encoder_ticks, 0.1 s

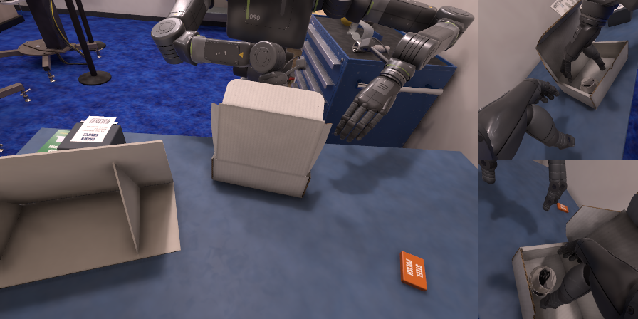R joints 71 5 -77 84 49 -64 31, 489 147 88, 1 2 -100, 69 73 2, 91, tips 15 -6 124, 21 100 126, 4 100 125, -13 99 122, -27 97 106. L joints 53 82 -55 118 85 -44 9, 432 292 143, 5 -19 -98, -88 46 -13, 83, tips 15 3 124, 21 -96 125, 4 -96 125, -13 -96 122, -28 -98 106. Torso joints 300. Base. Camera 1017 109 503, -72 -11 -69, -23 97 8
2855,2101,1174,2998,2604,1316,2403,91,15,-6,124,21,100,126,4,100,125,-13,99,122,-27,97,106,2646,2976,1422,3393,3017,1553,2145,83,15,3,124,21,-96,125,4,-96,125,-13,-96,122,-28,-98,106,300,0,0,2048

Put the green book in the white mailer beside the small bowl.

2886,2123,1182,3102,2607,1242,2481,90,15,-6,124,21,100,126,4,100,125,-13,100,122,-28,100,104,2646,2976,1421,3394,3016,1553,2146,84,15,2,124,21,-96,125,4,-96,125,-13,-96,122,-28,-98,106,300,0,0,2048
